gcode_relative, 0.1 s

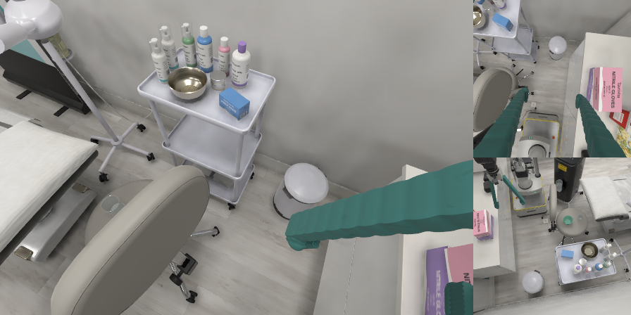R 846 -75 1137, 3 -1 -100, -1 -100 1, 173. Camera 742 89 1436, 49 18 -85, 42 -91 5

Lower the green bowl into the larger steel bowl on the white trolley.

G91 G1 X0.8 Y23.1 Z3.4 A0.0 B-1.0 C-0.4 S132.8
